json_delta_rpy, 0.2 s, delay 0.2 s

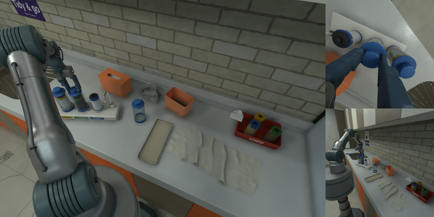R 390 566 212, -1 0 -100, -59 81 1, 40. Base. Camera 49 -263 901, 56 33 -76, 53 -85 1

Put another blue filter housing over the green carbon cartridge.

{"arm": {"position": {"x": 4.0, "y": 1.3, "z": -0.2}, "rotation": {"roll": 0.2, "pitch": -0.5, "yaw": -12.6}, "grip": 0.35}}
